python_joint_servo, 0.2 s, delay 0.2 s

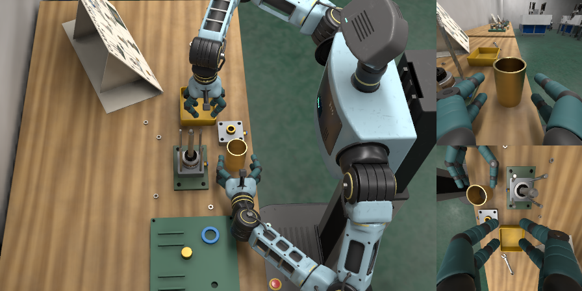R joints 103 34 -90 107 -77 95 -107, 419 -87 216, -1 -1 -100, 100 0 -1, 30, tips 19 -23 131, 19 23 131, -19 23 131, -19 -23 131. L joints 2 45 -38 118 -73 46 -168, 326 -2 63, 0 -97 -24, -100 0 0, 75, tips 18 46 131, 19 -45 131, -19 -45 131, -19 45 131. Torso joints 745. Base. Camera 497 816 1447, -7 -54 -84, -100 6 5
right.servo_j([1.802, 0.602, -1.567, 1.871, -1.340, 1.652, -1.865])
right.gripper.move(0.030)
right.move_thumb(0.019, -0.023, 0.131)
right.move_index(0.019, 0.023, 0.131)
right.move_middle(-0.019, 0.023, 0.131)
right.move_ring(-0.019, -0.023, 0.131)
left.servo_j([0.037, 0.784, -0.660, 2.058, -1.268, 0.797, -2.938])
left.gripper.move(0.075)
left.move_thumb(0.018, 0.046, 0.131)
left.move_index(0.019, -0.045, 0.131)
left.move_middle(-0.019, -0.045, 0.131)
left.move_ring(-0.019, 0.045, 0.131)
torso.move(0.745)
base.move(0.000, 0.000, 0.000)

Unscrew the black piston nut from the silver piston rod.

right.servo_j([1.751, 0.430, -1.597, 1.664, -1.405, 1.603, -1.910])
right.gripper.move(0.021)
right.move_thumb(0.019, -0.018, 0.130)
right.move_index(0.019, 0.016, 0.130)
right.move_middle(-0.019, 0.016, 0.130)
right.move_ring(-0.019, -0.016, 0.130)
left.servo_j([-0.002, 0.827, -0.607, 2.061, -1.203, 0.826, -2.990])
left.gripper.move(0.074)
left.move_index(0.019, -0.046, 0.132)
left.move_middle(-0.019, -0.046, 0.131)
